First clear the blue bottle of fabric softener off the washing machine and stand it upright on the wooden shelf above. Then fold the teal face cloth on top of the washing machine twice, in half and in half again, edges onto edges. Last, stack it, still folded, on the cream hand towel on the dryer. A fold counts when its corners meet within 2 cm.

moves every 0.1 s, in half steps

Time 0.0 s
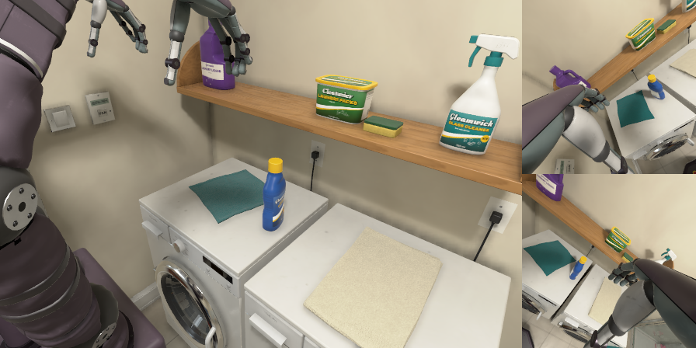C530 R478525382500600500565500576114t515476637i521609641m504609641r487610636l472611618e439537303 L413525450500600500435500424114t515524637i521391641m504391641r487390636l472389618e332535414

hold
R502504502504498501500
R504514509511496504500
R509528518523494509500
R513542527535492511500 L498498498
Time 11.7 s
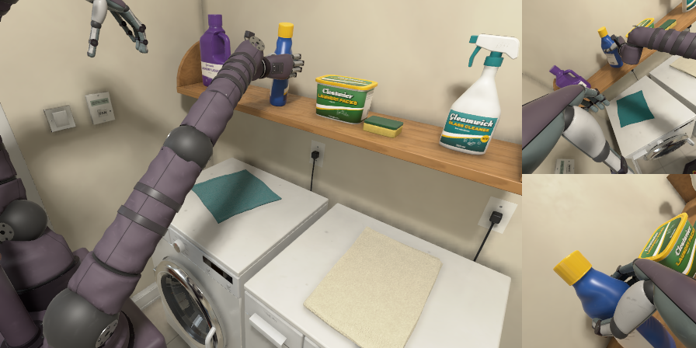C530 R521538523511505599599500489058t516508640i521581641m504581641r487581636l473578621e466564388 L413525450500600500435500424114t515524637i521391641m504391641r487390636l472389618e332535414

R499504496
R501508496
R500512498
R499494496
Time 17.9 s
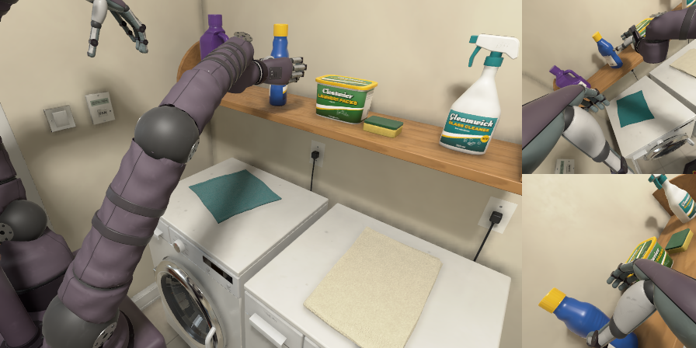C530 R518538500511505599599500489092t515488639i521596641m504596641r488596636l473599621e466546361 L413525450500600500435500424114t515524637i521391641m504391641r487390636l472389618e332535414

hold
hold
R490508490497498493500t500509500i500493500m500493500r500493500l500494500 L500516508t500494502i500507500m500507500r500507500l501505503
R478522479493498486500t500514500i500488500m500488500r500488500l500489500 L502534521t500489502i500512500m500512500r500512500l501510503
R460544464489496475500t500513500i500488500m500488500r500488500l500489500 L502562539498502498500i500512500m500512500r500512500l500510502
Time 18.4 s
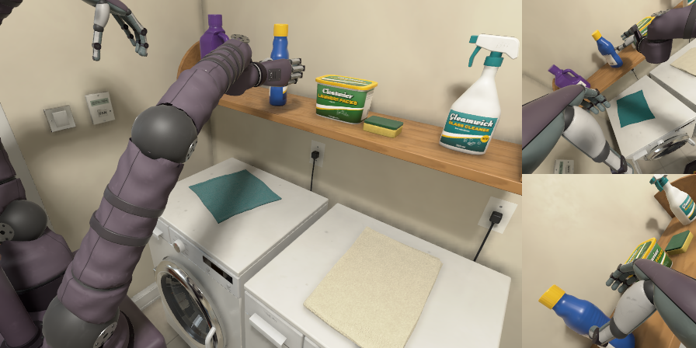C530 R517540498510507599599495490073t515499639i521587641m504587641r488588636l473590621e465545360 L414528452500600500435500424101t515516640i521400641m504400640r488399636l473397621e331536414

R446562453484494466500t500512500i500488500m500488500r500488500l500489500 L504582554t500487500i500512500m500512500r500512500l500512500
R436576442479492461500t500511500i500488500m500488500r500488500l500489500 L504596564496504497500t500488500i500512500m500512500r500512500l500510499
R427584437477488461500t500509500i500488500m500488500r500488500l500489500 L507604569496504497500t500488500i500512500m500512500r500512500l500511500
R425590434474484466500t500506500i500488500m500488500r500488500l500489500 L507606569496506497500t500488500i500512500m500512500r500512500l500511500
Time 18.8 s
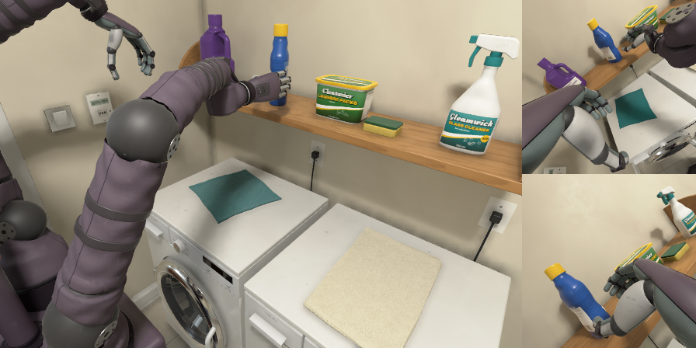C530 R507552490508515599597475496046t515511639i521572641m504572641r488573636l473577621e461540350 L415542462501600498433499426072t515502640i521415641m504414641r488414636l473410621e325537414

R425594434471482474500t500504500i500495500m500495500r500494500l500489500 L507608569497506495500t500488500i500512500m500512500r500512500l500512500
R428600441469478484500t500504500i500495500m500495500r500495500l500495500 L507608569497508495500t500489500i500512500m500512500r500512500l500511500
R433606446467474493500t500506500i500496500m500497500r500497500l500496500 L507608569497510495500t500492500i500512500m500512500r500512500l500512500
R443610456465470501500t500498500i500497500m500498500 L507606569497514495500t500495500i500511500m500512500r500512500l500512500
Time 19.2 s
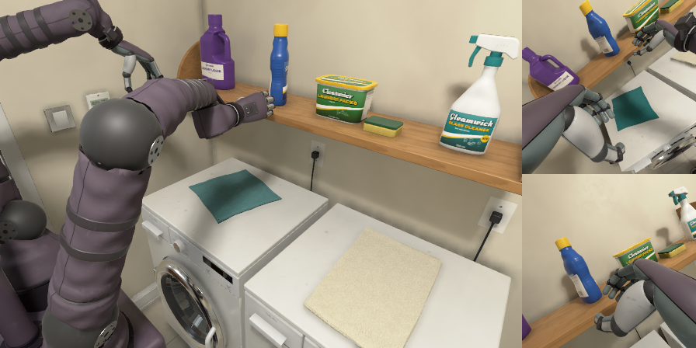C530 R495568481499531595594467512034t515516640i521565641m504566641r488566636l473569621e458537341 L417559473502600496429499429045t515489640i521430641m504429641r488429636l473426621e322538414

R454614466466466508500t500511498i500491497m500494498 L509608569497516495500t500496500i500505500m500505500r500505500l500505500
R465614479467464510500t500504499i500497499m500498499 L509608569497518495500t500495500i500504500m500504500r500504500l500504500
R474612487467464512500t501515498i500493498m500496499 L509606567497518495500t500493500l500502500
R483604495469466512500t500498501i500505502m500502501 L506596562497516495500t500496499i500506499m500504499
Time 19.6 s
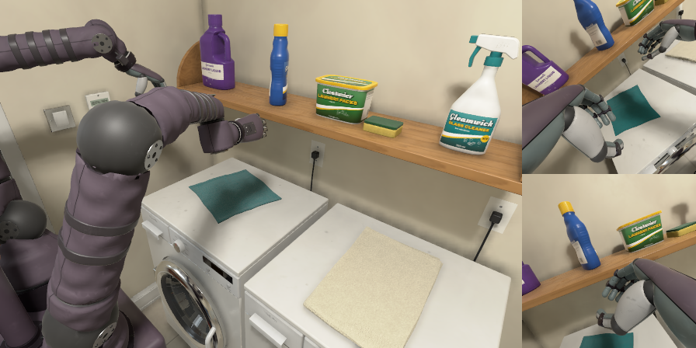C530 R489587478480547586591476534020t516525638i521559639m504562639r488566636l473568621e459537338 L418576484504600493423498436033t515483640i521435641m504435641r488434636l473432621e324538415

R486592497473470513500m500502501 L506586554499516496500t500497500i500501500m500501500
R486584499477472512500 L506580552499516496500t500492499i500504499m500503499
R485590501474470509500 L506586554499518496500t500499500i500498500m500499500
R483600503470468508500 L508596561499518496500
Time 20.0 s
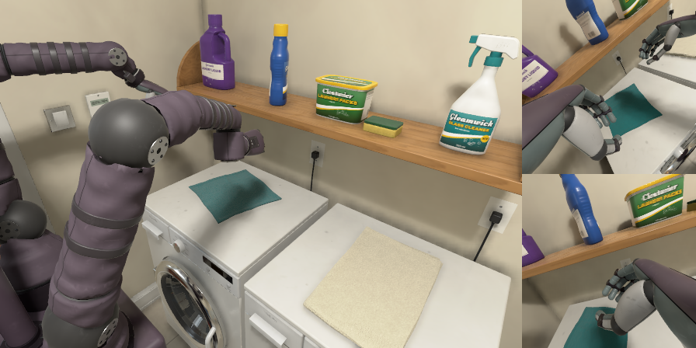C530 R486602478463556575585488551029t515520639i521565641m504564640r488566636l473568621e459538344 L420590492505599491417499444026t515478639i521438640m504437640r488435636l473432621e329537418

R478610506465468503500 L510602565499520496500
R475616503462472499500 L509606567499518496500
R471616502459476492500 L509606567500518498500
R467614502458482486500 L512608565500516498500
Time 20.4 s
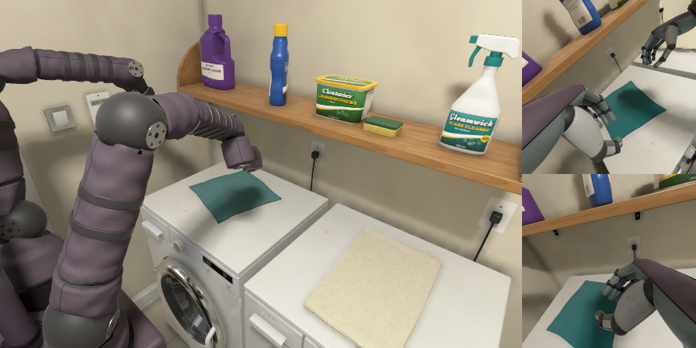C530 R482621478454569555576499565029t515520639i521565641m504564640r488566636l473568621e454539357 L422606503505599490412500453030t515480639i521436640m504436640r488435636l473432621e340537424

R463604501457488479500 L512608565502516498500
R461594502458494473500 L512608565504512499500
R461584500459498470500 L512608565504510501500
R461576500462502466500 L512608565506508501500e575536566
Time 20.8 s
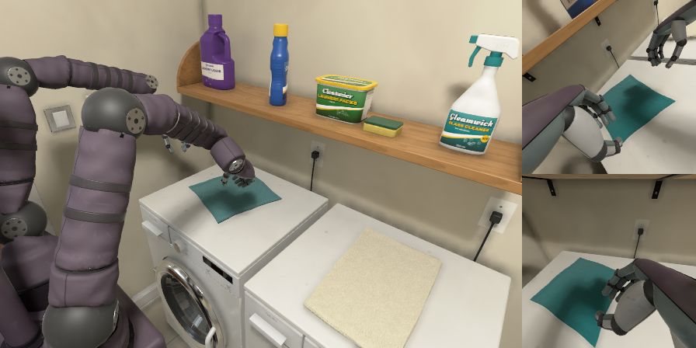C530 R476637477462585536574505567029t515520639i521565641m504564640r488566636l473568621e441542371 L424623514505599491409500459030t515480639i521436640m504436640r488435636l473432621e353539434

R463570501462506464500 L512608564506504501500
R465566501464508464500 L514608564508502502500
R465560501464510464500 L514608564509500504500
R465558499466512465500 L514608562509498504500
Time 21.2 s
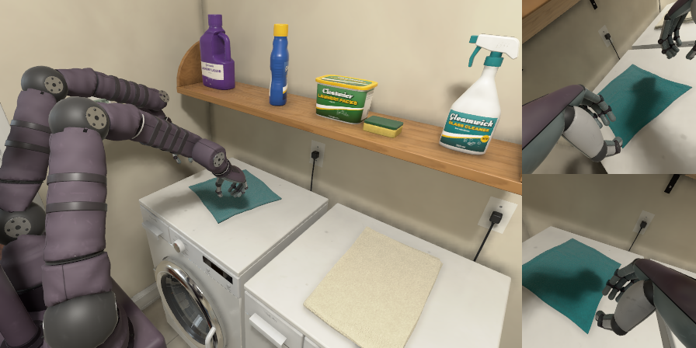C530 R472648477479596519577504563029t515520639i521565641m504564640r488566636l473568621e417549385 L426640524503600494408500460030t515480639i521436640m504435640r488435636l473432621e363546444

R467554500466512465500e339612570 L515606560509496504500
R469552500468512467500 L513598556509494504500
R475540501475510473500 L510578545509496504500
R482530498482508480500 L508556532507496504500
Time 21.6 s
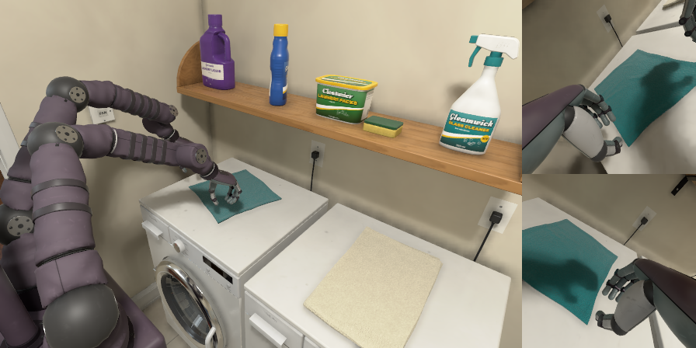C530 R468656476496600503581501558029t515520639i521565641m504564640r488566636l473568621e394566395 L427655533501600498409500458030t515480639i521436640m504436640r488435636l473432621e371554453

L505532517
hold
hold
hold
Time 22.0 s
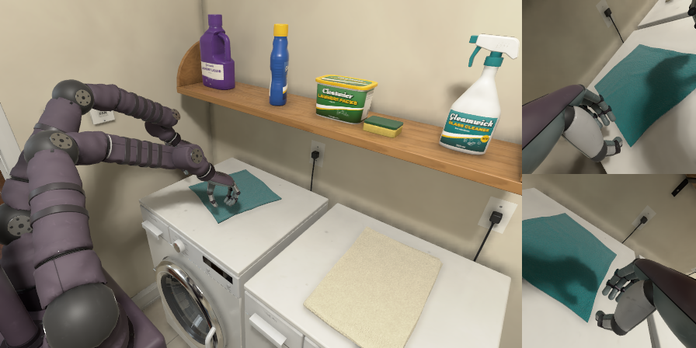C530 R467658476500600500582500557029t515520639i521565641m504564640r488566636l473568621e389571396 L428658535500600500409500458030t515480639i521436640m504436640r488435636l473432621e372557455

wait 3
L501496494
L501494494
R500498498
hold
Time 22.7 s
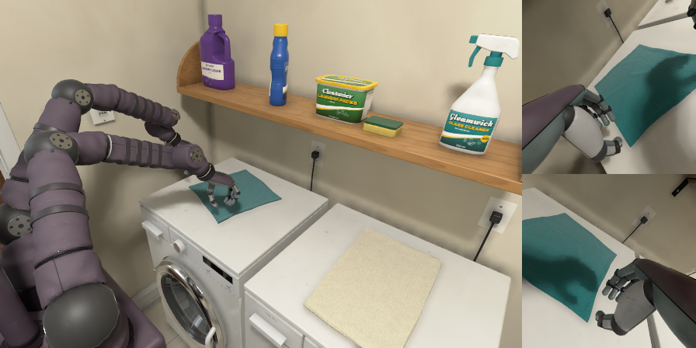C530 R467658476500600500582500557029t515520639i521565641m504564640r488566636l473568621e389571396 L428658535500600500409500458030t515480639i521436640m504436640r488435636l473432621e372556455

hold
R500502498 L501500496
R498516502 L503516496
R495536507 L507534495
R493560513 L511560494
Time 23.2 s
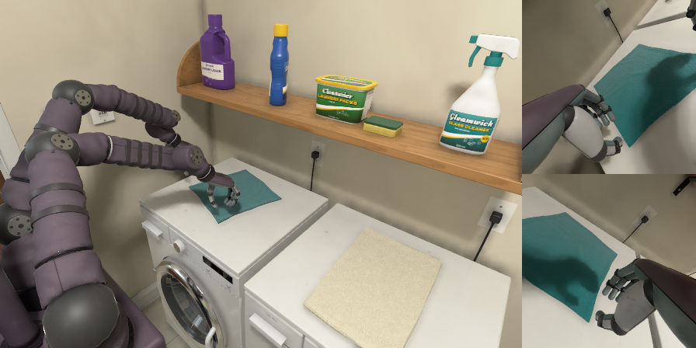C530 R467660477500600500582500557029t515520639i521565641m504564640r488566636l473568621e389572397 L428660535500600500409500457030t515480639i521436640m504436640r488435636l473432621e373557455

R491576515498502500500 L516574493
R494576511 L514572493
R496562507 L509560494
R498544502 L503542496
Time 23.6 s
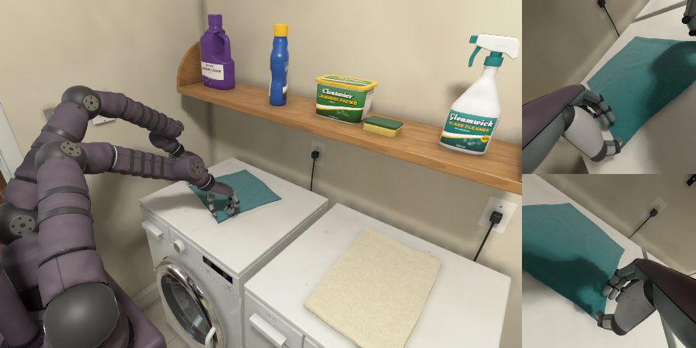C530 R466671479500600499583501556029t515520639i521565641m504564640r488566636l473568621e389579402 L430671534500600500409500457030t515480639i521436640m504436640r488435636l473432621e375562459

R498530500 L503528496
L500516498
hold
hold
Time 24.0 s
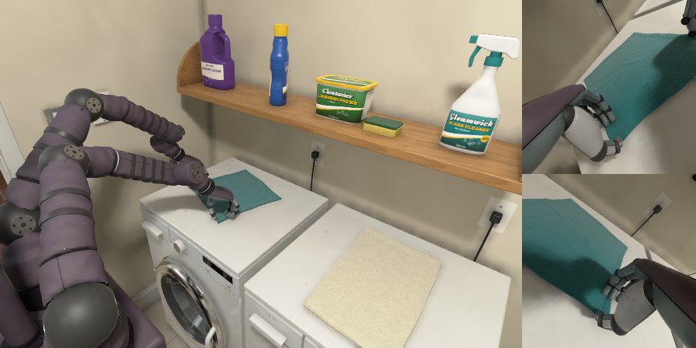C530 R466675479500600499583501556029t515520639i521564641m504564640r488566636l473568621e389581403 L430675534500600500409500458029t515480639i521436640m504436640r488435636l473432621e375564461

hold
L501498496500502500500m500500501
Li500499501
Rm500501500 L501500496t500500501
R501502496
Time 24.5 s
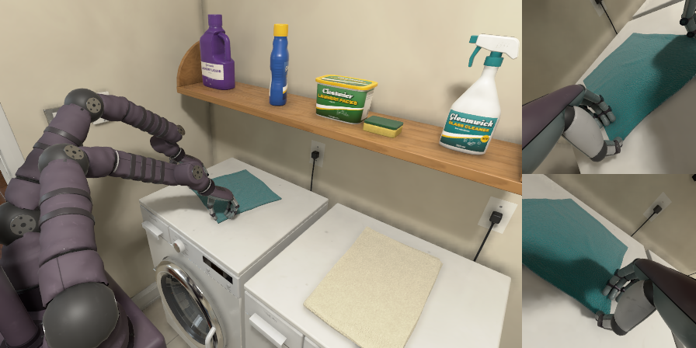C530 R466675479500600499583500556029t515520639i521564641m504564640r488566636l473568621e389582403 L431675534500600500409500458029t515480640i521436641m504436641r488435636l473432621e375564461

L500502498
R500504498 Lm500499500
Rm500501501 L498504498
hold
Lt500501499
Rt500499500
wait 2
R499502496t500504500i500496500m500496500r500495500l500494500 Lt500496500i500505500m500504500r500505500l500505500
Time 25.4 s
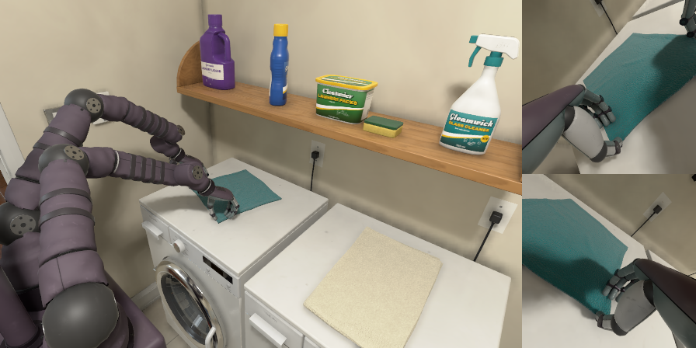C530 R466675479500600499583500556029t515519639i521564640m504564640r488565636l473568621e389582403 L431675534500600500409500458030t515481639i521436641m504436640r488435636l473432621e375564461

hold
Rt500504500i500495500m500495500r500495500l500494500 Li500505500m500504501r500505500l500505500
R499504496t500504500i500496500m500496500r500495500l500494500 Lt500497501i500505500m500504501r500505500l500505500
Ri500496500m500496500r500495500l500494500 Lt500497500i500505500m500504500r500505500l500505500
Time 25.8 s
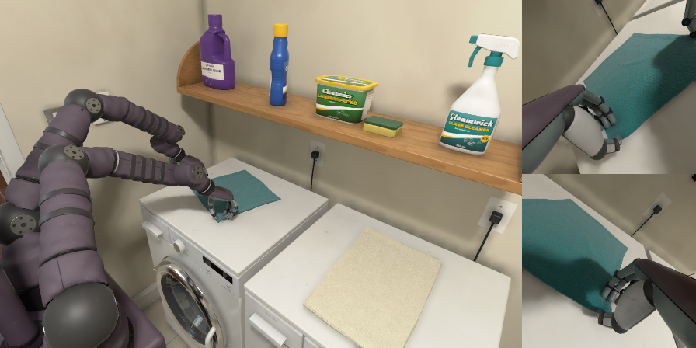C530 R466675479500600499583500556019t515524639i521558640m504558640r488559636l473559621e389582403 L431675534500600500409501458019t515477640i521443641m504442641r488442636l473439621e375564461

Rt500504500i500496500m500496500r500495500l500494500 L499504496t500496500i500505500m500505500r500505500l500505500
Rt500504500i500496500m500496500r500495500l500494499 Lt500495500i500505500m500505500r500505500l500505500
Rt500504500i500496500m500496500r500495500l500494500 Li500505500m500505500r500505500l500505500
Rt500504500i500496501m500496501r500495500l500494500 Lt500496500i500505500m500505500r500505500l500505500
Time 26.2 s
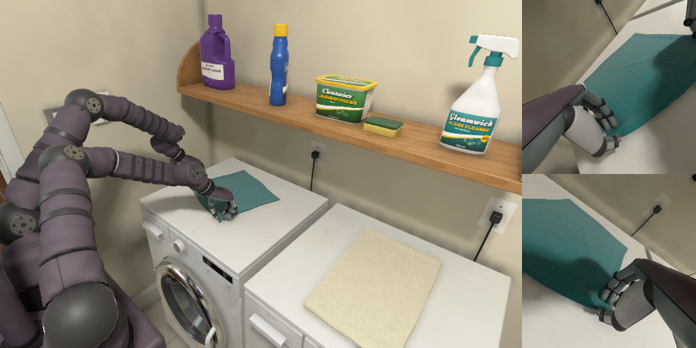C530 R466675479500600499583500556009t515529640i521553640m504552640r488551636l473551621e389582403 L431675534500600500409500458008t515472640i521450641m504448640r487449636l473446621e375564461

Rt500504500i500497501m500496501r500495500l500495500 Lt500495500i500505500m500505500r500505500l500505500
Rt500505500i500496500m500496500r500495500l500494500 Lt500495500i500505500m500505500r500505500l500505500
Rt499505500i500495500m500495500r500495500 Lt500495500i500505500m500505500r500505500l500505500
Rt499505500i500495500m500495500r500495500 Lt500494500i500505500m500505500r500505500l500506500
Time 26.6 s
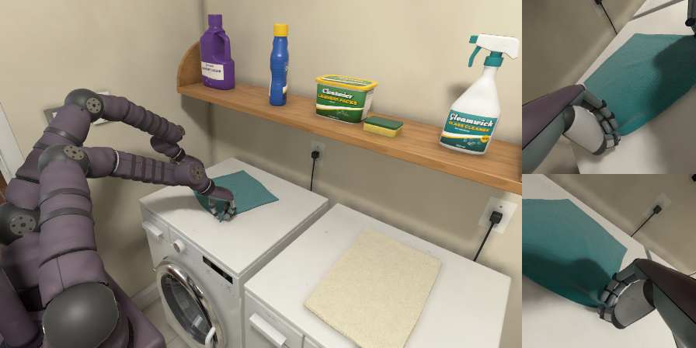C530 R466675480500600500583500556003t516531640i521550641m504548641r488545636l473545621e389582403 L431675534500600500409500458002t515470640i521454641m504453641r487455636l473453621e375564461

R499504496500500500500t499506500i500499500m500495500r500495500 Lt500498500i500506500m500505500r500504500
R499504496t499501499m500494499r500497500 Lt500496499i500502499m500501500
Rt500509497i500494497m500497498 L496506497t501481494i498509495m500505497
Rt501522492i499487495m501493496 Lt502467488i497515491m500508495
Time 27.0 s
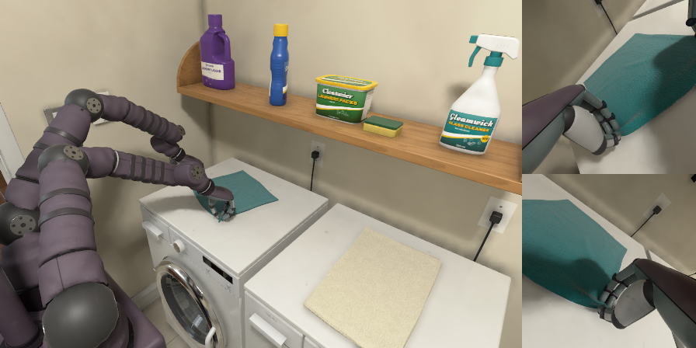C530 R466675480500600500583500556001t516532640i521549641m504547641r488542636l473545621e388582403 L431675534500600500409500458000t516470640i521455641m504455640r487457636l473455621e375564461

Rt503535486i498481491m501491494 L496504497t504459482i496521489m501511494
Rt504538483i497480490m501489494
hold
hold
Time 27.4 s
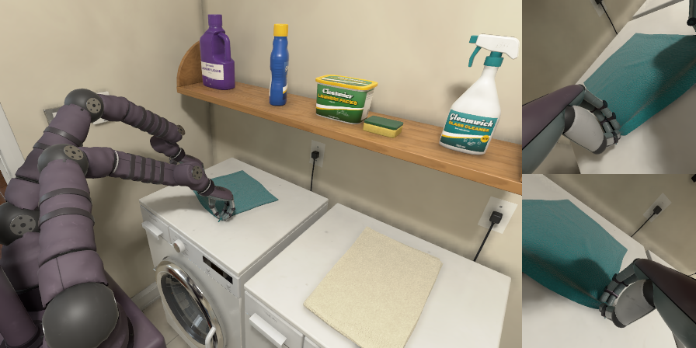C530 R466675480500600500583500556000t514535639i520548641m504547641r488542636l473545621e388582403 L431675534500600500409500458000t516468640i523455641m505455640r487457636l473455621e375564461

Rt505534484i498480490
Lm500511494
Ri498479490 Lt503461482
Rt504535484
hold
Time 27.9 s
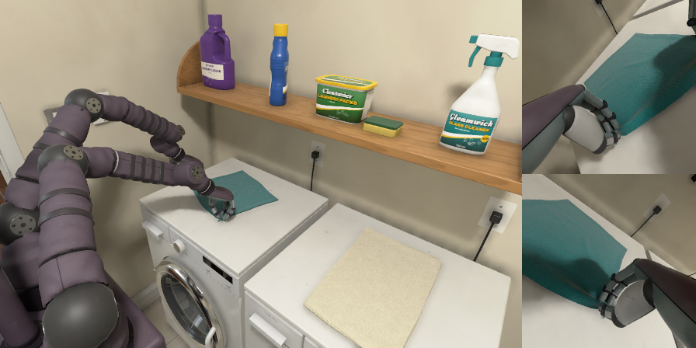C530 R466675480500600500583500556000t516535639i523548641m505547641r488542636l473545621e388582403 L431675534500600500409500458000t516468640i523455641m506456640r487457636l473455621e375564461

Rm500488494 Le491504506
Le480506510
Rt504536483 Le471506513
Le469506514
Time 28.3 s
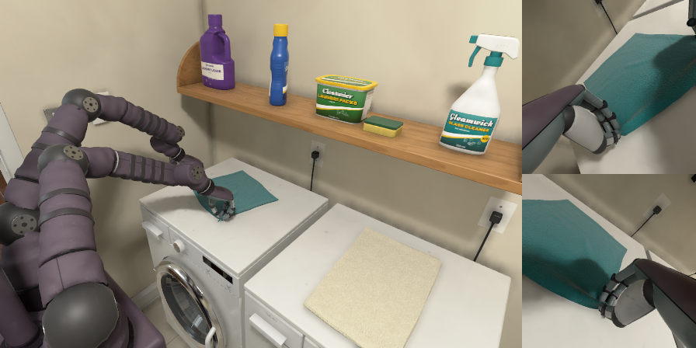C530 R466675480500600500583500556000t516535639i522548641m504546641r488542636l473545621e388582403 L431675534500600500409500458000t516468640i523455641m506456640r487457636l473455621e373565462

Ri496479489e512490500
Re521478498
Re529468496
Re533464496
